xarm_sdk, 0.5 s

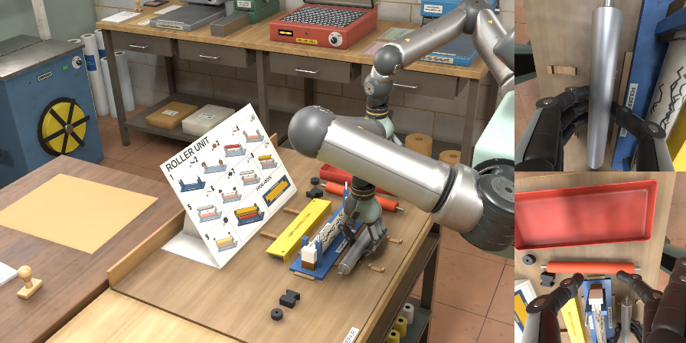R 469 -241 991, 0 0 -100, -100 0 0, 48, tips 0 -34 145, 23 103 129, 0 32 147, -23 101 131. L 401 20 900, 0 0 -100, 100 0 0, 24, tips 0 21 144, 23 -21 147, 0 -21 146, -23 -21 146. Base. Camera -54 1201 1825, 47 -73 -49, -86 -51 -5
right.set_servo_cartesian([469.0, -241.5, 991.2, 179.9, -0.3, -89.9])
right.set_gripper_position(324)
right.move_thumb(0.0, -33.9, 145.0)
right.move_index(23.0, 102.7, 129.1)
right.move_middle(0.0, 31.8, 146.8)
right.move_ring(-23.0, 100.9, 130.8)
left.set_servo_cartesian([401.4, 19.7, 899.6, -179.8, -0.1, 90.0])
left.set_gripper_position(163)
left.move_thumb(0.0, 20.7, 143.6)
left.move_index(23.0, -21.0, 146.7)
left.move_middle(0.0, -21.1, 146.3)
left.move_ring(-23.0, -21.1, 146.2)
base.move(0.0, 0.0, 0.0)

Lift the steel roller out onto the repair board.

right.set_servo_cartesian([468.5, -241.6, 991.2, 179.9, -0.2, -89.9])
right.set_gripper_position(325)
right.move_thumb(0.0, -33.8, 145.1)
right.move_index(23.0, 102.7, 129.2)
right.move_middle(0.0, 31.8, 146.9)
right.move_ring(-23.0, 102.4, 129.4)
left.set_servo_cartesian([401.1, 20.7, 891.9, -179.9, 0.0, 90.1])
left.set_gripper_position(62)
left.move_thumb(0.0, -10.3, 128.6)
left.move_index(23.0, -0.4, 139.3)
left.move_middle(0.0, -2.1, 139.3)
left.move_ring(-23.0, -1.4, 139.1)
base.move(0.1, 0.0, 0.0)
